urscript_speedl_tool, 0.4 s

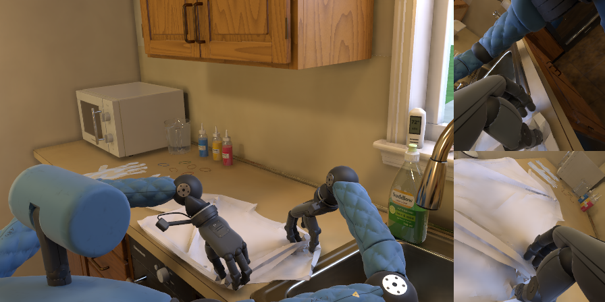R 169 562 999, 0 100 0, -59 0 81, 40, tips 17 19 123, 26 75 125, 6 75 124, -13 40 67. L -21 560 852, 16 98 8, -68 5 73, 31, tips 17 -23 124, 26 -71 124, 6 -71 124, -13 -40 67. Camera 1499, -1 29 96, 100 5 0

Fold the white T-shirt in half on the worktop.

speedl(in_tool([0.000, -0.001, 0.013, 0.00, 0.00, 0.00]), a=5) # right
rq_move(148) # right
set_thumb([0.000, 0.000, 0.000]) # right
set_index([0.000, 0.000, 0.000]) # right
set_middle([0.000, 0.000, 0.000]) # right
set_ring([0.000, 0.000, 0.000]) # right
speedl(in_tool([0.001, -0.001, 0.005, 0.00, 0.00, 0.00]), a=5) # left
rq_move(172) # left
set_thumb([0.000, 0.000, 0.000]) # left
set_index([0.000, 0.000, 0.000]) # left
set_middle([0.000, 0.000, 0.000]) # left
set_ring([0.000, 0.000, 0.000]) # left
